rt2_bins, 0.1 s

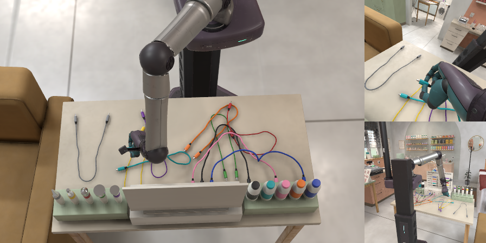R 355 -375 905, 1 -38 -93, -100 4 -3, 1, tips 18 35 106, 18 57 108, 7 45 62, -10 43 56, -22 42 51. Base. Camera 1097 -319 2581, -44 8 -90, 22 98 -1

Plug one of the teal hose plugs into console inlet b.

0 134 145 136 128 131 149 255 128 128 128 128 128 128 128 128 128 128 128 128 128 128 128 128 128 128
